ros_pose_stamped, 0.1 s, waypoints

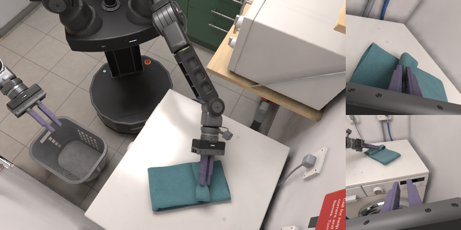R 591 -276 1013, 73 51 -47, 63 -76 16, 18. L 876 173 896, 83 -34 -44, -15 -90 42, 9. Camera 1028 4 1810, -42 13 -90, 27 96 1
right_pose: {position: {x: 0.5912, y: -0.2763, z: 1.0130}, orientation: {x: -0.791, y: -0.329, z: -0.505, w: 0.111}}
right_gripper: {position: 0.0179}
left_pose: {position: {x: 0.8756, y: 0.1727, z: 0.8964}, orientation: {x: 0.847, y: 0.041, z: 0.480, w: 0.224}}
left_gripper: {position: 0.0087}

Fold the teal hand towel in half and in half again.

right_pose: {position: {x: 0.5912, y: -0.2764, z: 1.0130}, orientation: {x: -0.790, y: -0.329, z: -0.505, w: 0.111}}
left_pose: {position: {x: 0.8757, y: 0.1730, z: 0.8964}, orientation: {x: 0.849, y: 0.039, z: 0.480, w: 0.220}}
left_gripper: {position: 0.0337}
